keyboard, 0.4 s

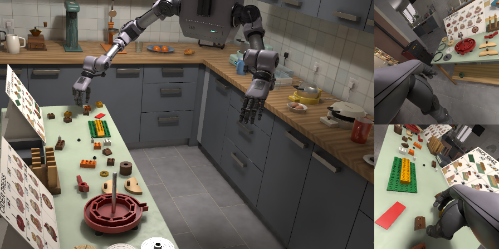R -483 818 2035, 0 100 0, -34 0 -94, 48, tips 15 16 124, 23 78 125, 5 78 125, -11 40 66, -27 37 59. L 293 551 1409, 0 100 0, 42 0 91, 96, tips 15 12 123, 26 -105 124, 5 -106 125, -16 -106 122, -40 -102 103. Base. Camera 1730, 4 40 92, 99 -10 0

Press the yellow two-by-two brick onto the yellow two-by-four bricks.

R> a14 s7 e16
